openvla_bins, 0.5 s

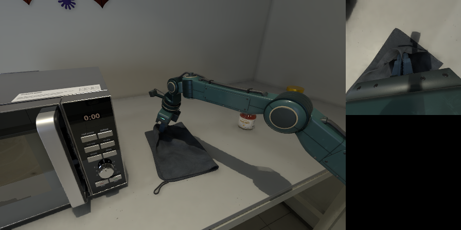R -44 56 683, -27 70 66, 35 -57 75, 4. Camera 406, 0 -89 -46

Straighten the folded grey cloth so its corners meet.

128 128 128 128 128 128 94
